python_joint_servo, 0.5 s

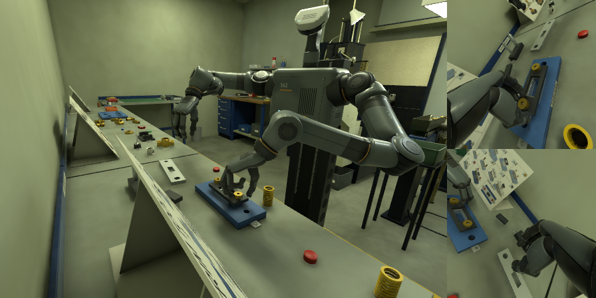R joints 59 81 -58 128 61 -61 53, 564 -177 1037, 1 1 -100, 96 27 1, 32, tips 17 22 124, 26 71 125, 6 71 124, -13 40 67. L joints 33 43 -32 109 59 -71 -3, 581 110 925, -1 0 -100, -62 78 1, 34, tips 17 -22 123, 26 -72 125, 6 -72 124, -13 -40 67. Torso joints 659. Base. Camera 998 480 1232, -65 -69 -31, -73 68 2
right.servo_j([1.027, 1.421, -1.010, 2.238, 1.070, -1.057, 0.932])
right.gripper.move(0.032)
right.move_thumb(0.017, 0.022, 0.124)
right.move_index(0.026, 0.071, 0.125)
right.move_middle(0.006, 0.071, 0.124)
right.move_ring(-0.013, 0.040, 0.067)
left.servo_j([0.568, 0.749, -0.556, 1.905, 1.025, -1.240, -0.057])
left.gripper.move(0.034)
left.move_thumb(0.017, -0.022, 0.123)
left.move_index(0.026, -0.072, 0.125)
left.move_middle(0.006, -0.072, 0.124)
left.move_ring(-0.013, -0.040, 0.067)
torso.move(0.659)
base.move(0.000, 0.000, 0.000)

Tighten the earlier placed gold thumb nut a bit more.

right.servo_j([1.027, 1.420, -1.011, 2.237, 1.070, -1.057, 0.931])
right.move_index(0.025, 0.071, 0.125)
left.servo_j([0.600, 0.593, -0.698, 1.943, 0.588, -1.334, 0.494])
left.gripper.move(0.029)
left.move_thumb(0.017, -0.023, 0.123)
left.move_index(0.026, -0.070, 0.125)
left.move_middle(0.006, -0.072, 0.125)
left.move_ring(-0.013, -0.040, 0.068)
